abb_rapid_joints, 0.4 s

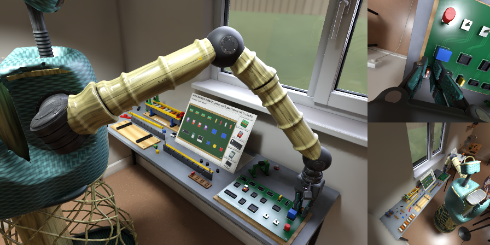R joints 116 5 -22 81 29 -39 120, 827 -470 786, 1 0 -100, -39 92 0, 17. Torso joints 624. Base. Camera 166 -936 1515, 32 82 -47, 93 -37 -1
MoveAbsJ [115.9,5.5,-22.0,81.0,28.6,-39.3,119.8], vmax, fine, tool0;
g_MoveTo 17.0;
Set_torso [623.5];
Set_base [0.0,0.0,0.0];

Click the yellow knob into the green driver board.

MoveAbsJ [117.5,5.2,-22.2,81.7,28.1,-39.9,120.1], vmax, fine, tool0;
Set_base [0.1,0.0,0.0];
